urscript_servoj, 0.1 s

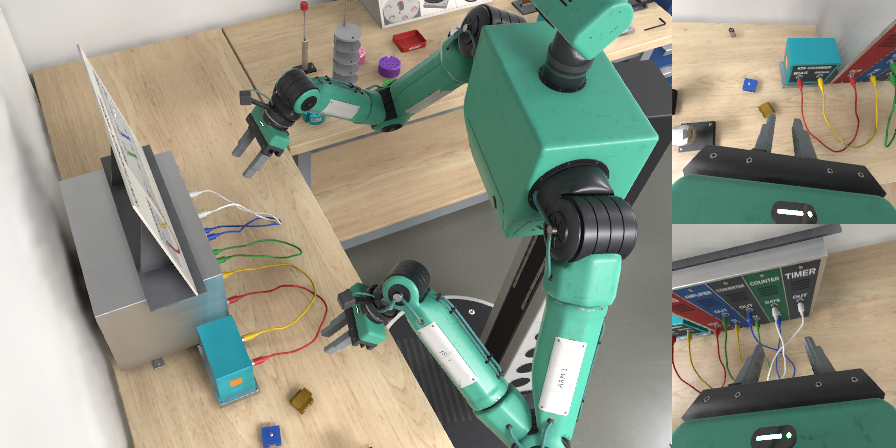R joints 22 25 -17 121 27 -92 16, 602 -219 222, 61 17 -77, 26 -96 -1, 60. L joints 9 35 -28 138 11 -95 43, 477 220 176, 62 1 -78, 1 -100 0, 25. Torso joints 779. Base. Camera 611 824 1327, -13 -60 -79, -99 17 4
servoj([0.3835, 0.4402, -0.2929, 2.1115, 0.4732, -1.6026, 0.2720]) # right
rq_move(117) # right
servoj([0.1526, 0.6042, -0.4927, 2.4104, 0.1941, -1.6580, 0.7571]) # left
rq_move(196) # left
set_torso([0.779])
set_base([0.000, 0.000, 0.0000])

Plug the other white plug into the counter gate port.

halt
